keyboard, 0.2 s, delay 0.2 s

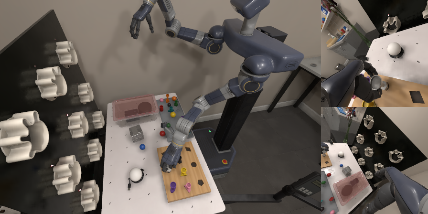R -101 311 896, 0 100 0, -75 0 -66, 96, tips 15 -12 123, 21 106 124, 4 106 125, -13 107 122, -28 104 102. L 16 779 362, 0 100 -1, 58 1 81, 39, tips 15 -19 124, 23 -72 125, 6 -74 125, -10 -41 60, -21 -40 54. Base. Camera 881, -2 70 71, 100 3 0

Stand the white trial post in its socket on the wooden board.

L> f6 x16 index 0 2 -1 ring 1 -1 -1 little 0 -2 -1
